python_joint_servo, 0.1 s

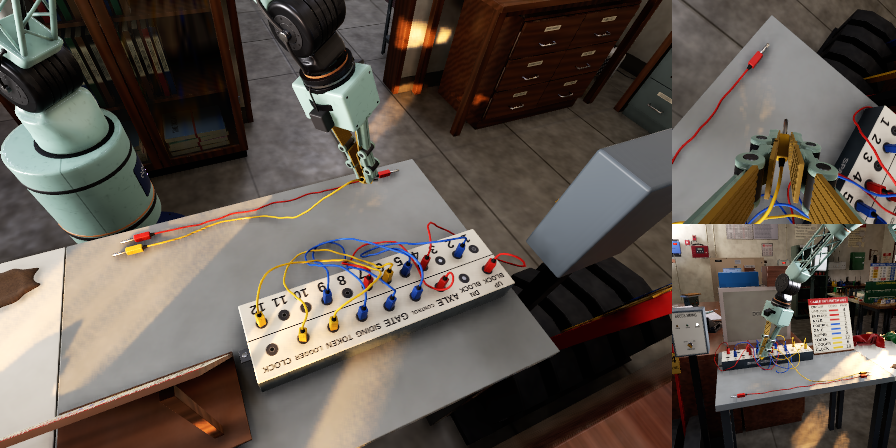R joints 43 27 109 23 28 -90, 661 -496 160, 35 -8 -93, 44 -86 24, 13. Torso joints 15. Base. Camera 365 -995 700, 26 56 -79, 93 -37 5
arm.servo_j([0.742, 0.471, 1.899, 0.393, 0.482, -1.572])
arm.gripper.move(0.013)
torso.move(0.015)
base.move(0.000, 0.000, 0.000)

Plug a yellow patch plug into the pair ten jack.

arm.servo_j([0.719, 0.468, 1.846, 0.083, 0.558, -1.384])
arm.gripper.move(0.000)
